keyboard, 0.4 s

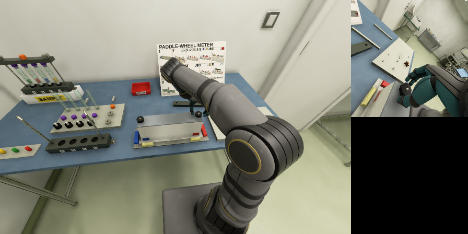R 98 390 387, 0 100 0, 99 0 -12, 36, tips 12 15 105, 20 64 105, 5 64 105. Base. Head -7 47. Camera 529, 0 73 68, 100 0 0

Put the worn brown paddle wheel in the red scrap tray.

> d8 r27 w2 q4 x14 thumb 0 8 0 index -1 -8 0 middle 0 -7 0
